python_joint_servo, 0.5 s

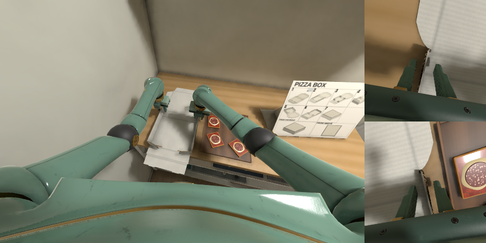R joints 46 3 -51 58 59 -101 82, 526 -72 919, 14 -3 -99, -20 -98 0, 31. L joints 43 -6 -6 49 30 -99 28, 571 154 920, 13 -3 -99, -19 -98 0, 33. Torso joints 487. Base. Camera 97 4 1512, 55 3 -83, 5 -100 0
right.servo_j([0.807, 0.047, -0.886, 1.012, 1.027, -1.754, 1.431])
right.gripper.move(0.031)
left.servo_j([0.750, -0.110, -0.105, 0.856, 0.527, -1.731, 0.486])
left.gripper.move(0.033)
torso.move(0.487)
base.move(0.000, 0.000, 0.000)

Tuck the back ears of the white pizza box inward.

right.servo_j([0.812, 0.027, -0.895, 0.962, 1.009, -1.714, 1.409])
right.gripper.move(0.032)
left.servo_j([0.754, -0.111, -0.121, 0.818, 0.512, -1.681, 0.477])
left.gripper.move(0.023)
